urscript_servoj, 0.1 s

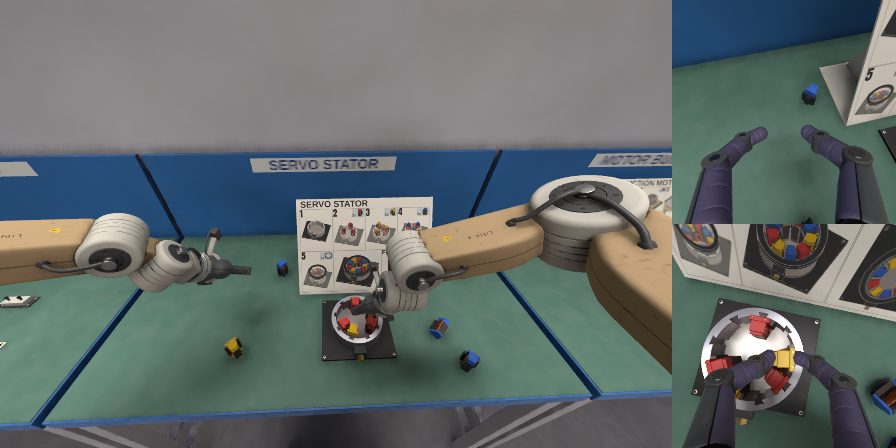R joints 95 9 -116 101 -60 -26 -101, 442 -104 78, 42 6 -90, 18 -98 2, 17, tips 0 -17 145, 0 17 146. L joints 99 45 -116 109 -41 -32 -135, 526 259 150, 65 -11 -75, -17 -99 0, 38, tips 0 28 146, 0 -27 146. Torso joints 549. Base. Head -1 37. Camera 107 -1 612, 80 -2 -60, -2 -100 0
servoj([1.6532, 0.1639, -2.0325, 1.7641, -1.0497, -0.4570, -1.7655]) # right
rq_move(221) # right
set_thumb([0.000, -0.017, 0.145]) # right
set_index([0.000, 0.017, 0.146]) # right
servoj([1.7335, 0.7807, -2.0279, 1.9083, -0.7180, -0.5670, -2.3609]) # left
rq_move(178) # left
set_thumb([0.000, 0.028, 0.146]) # left
set_index([0.000, -0.027, 0.146]) # left
set_torso([0.549])
set_base([0.000, 0.000, 0.0000])
set_head([-0.0226, 0.6402])

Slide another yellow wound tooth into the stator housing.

servoj([1.6413, 0.1624, -2.0388, 1.7551, -1.0393, -0.4667, -1.7746]) # right
rq_move(251) # right
set_thumb([0.000, 0.013, 0.128]) # right
set_index([0.000, -0.026, 0.117]) # right
rq_move(177) # left
set_index([0.000, -0.028, 0.146]) # left
